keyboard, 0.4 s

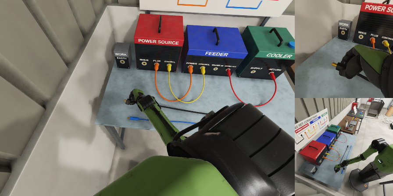R -98 729 435, -45 89 5, 5 -3 100, 20, tips 15 30 124, 23 65 125, 6 64 125, -10 41 57. Base. Head -33 58. Camera 800, 0 85 53, 100 0 0

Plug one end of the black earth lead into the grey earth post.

> x15 ring 0 1 -1 B 5 0 -0.5
